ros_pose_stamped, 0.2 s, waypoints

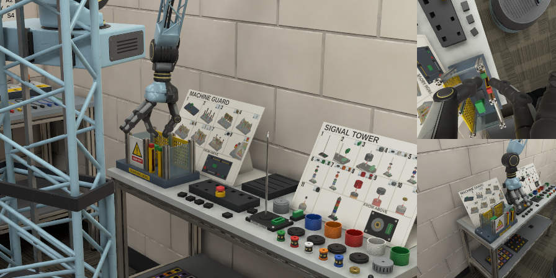R 693 175 194, -11 0 -99, -73 68 8, 12, tips 0 -21 176, 30 125 157, 0 15 177, -30 124 158. Camera -1179 -1018 802, 85 45 -28, 47 -88 0
pose: {position: {x: 0.6926, y: 0.1749, z: 0.1942}, orientation: {x: 0.398, y: -0.916, z: -0.023, w: 0.048}}
gripper: {position: 0.0122}
thumb: {thumb_x: 0.0000, thumb_y: -0.0206, thumb_z: 0.1755}
index: {index_x: 0.0303, index_y: 0.1247, index_z: 0.1569}
middle: {middle_x: 0.0000, middle_y: 0.0149, middle_z: 0.1770}
ring: {ring_x: -0.0303, ring_y: 0.1236, ring_z: 0.1581}

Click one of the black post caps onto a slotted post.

pose: {position: {x: 0.6655, y: 0.1187, z: 0.1990}, orientation: {x: 0.225, y: -0.973, z: -0.023, w: 0.034}}
gripper: {position: 0.0065}
thumb: {thumb_x: 0.0000, thumb_y: -0.0156, thumb_z: 0.1745}
index: {index_x: 0.0303, index_y: 0.1227, index_z: 0.1589}
middle: {middle_x: 0.0000, middle_y: 0.0099, middle_z: 0.1760}
ring: {ring_x: -0.0303, ring_y: 0.1226, ring_z: 0.1581}
